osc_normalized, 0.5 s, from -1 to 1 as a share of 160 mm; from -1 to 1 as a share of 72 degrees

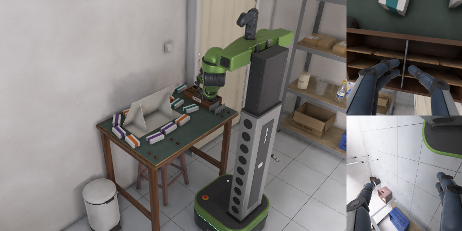R -98 -267 542, -64 -17 -75, 73 18 -66, 126, tips 0 -75 146, 12 74 147, -12 74 147. L 557 -215 885, -12 -1 -99, 99 6 -12, 17, tips 0 17 145, 12 -19 147, -12 -16 146. Base. Camera -975 1472 2168, 62 -56 -55, -67 -74 0

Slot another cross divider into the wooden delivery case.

[0.000, 0.000, 0.000, 0.000, 0.000, 0.000, -1.00, 0.000, 0.000, 0.000, 0.000, 0.000, 0.000, 0.000, 0.000, 0.000, -0.058, 0.029, 0.151, -0.034, -0.058, 0.015, 0.62, 0.000, 0.024, 0.000, 0.000, -0.026, 0.002, 0.000, -0.029, 0.000, 0.000, 0.000, 0.000]
